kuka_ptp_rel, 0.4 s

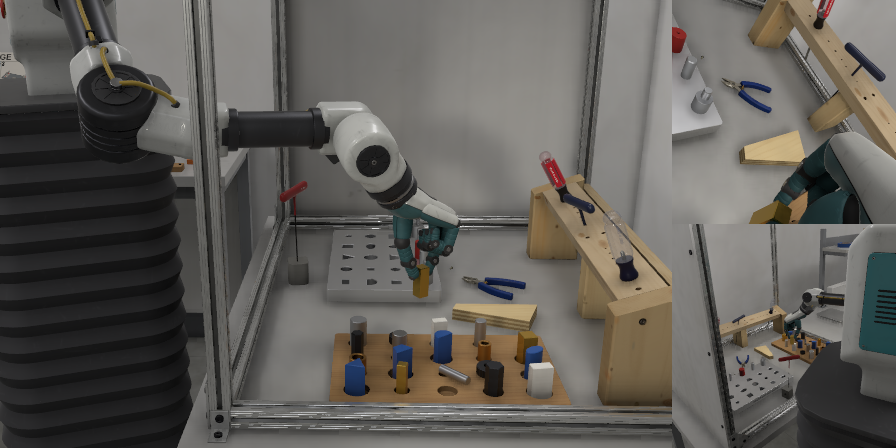R joints 1 54 85 68 -52 -23, 438 -516 897, 2 1 -100, 97 25 2, 3, tips 15 34 124, 16 60 125, 7 45 63, -10 42 56, -22 42 51. Torso joints 439. Base. Camera 0 -1470 1315, 29 90 -32, 95 -31 -1

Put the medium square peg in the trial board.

PTP_REL {A1 5.19, A2 -4.43, A3 -0.04, A4 3.41, A5 -9.33, A6 -14.40}
GRIP(0.0)
